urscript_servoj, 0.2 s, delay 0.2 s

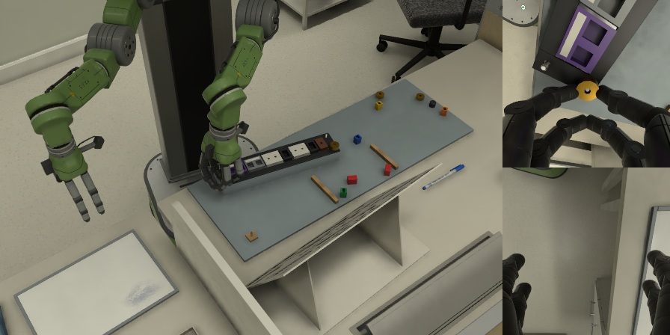R joints 35 -23 81 48 131 133 81, 407 -429 91, 0 0 -100, 97 25 0, 126, tips 18 -74 147, 18 74 147, -18 74 147, -18 -74 147. L joints -35 -3 69 32 39 -110 -82, 479 -106 65, 6 -13 -99, 89 46 0, 16, tips 19 16 144, 18 -15 145, -18 -4 143, -18 5 144. Torso joints 678. Base. Camera 1370 -361 1129, -63 24 -74, 37 93 -2
servoj([0.6162, -0.4094, 1.4058, 0.8409, 2.2909, 2.3189, 1.4152]) # right
rq_move(0) # right
set_thumb([0.018, -0.074, 0.147]) # right
set_index([0.018, 0.074, 0.147]) # right
set_middle([-0.018, 0.074, 0.147]) # right
set_ring([-0.018, -0.074, 0.147]) # right
servoj([-0.6141, -0.0520, 1.2007, 0.5548, 0.6883, -1.9151, -1.4245]) # left
rq_move(224) # left
set_thumb([0.019, 0.016, 0.144]) # left
set_index([0.018, -0.015, 0.145]) # left
set_middle([-0.018, -0.004, 0.143]) # left
set_ring([-0.018, 0.005, 0.144]) # left
set_torso([0.678])
set_base([0.000, 0.000, 0.0000])

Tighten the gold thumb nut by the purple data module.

servoj([0.6145, -0.4144, 1.4089, 0.8443, 2.2894, 2.3201, 1.4159]) # right
servoj([-0.6096, -0.0524, 1.1951, 0.5652, 0.7110, -1.9428, -1.5487]) # left
rq_move(254) # left
set_thumb([0.019, -0.010, 0.131]) # left
set_index([0.018, 0.024, 0.120]) # left
set_middle([-0.018, 0.031, 0.117]) # left
set_ring([-0.018, -0.030, 0.118]) # left
set_base([0.000, 0.000, 0.0004])
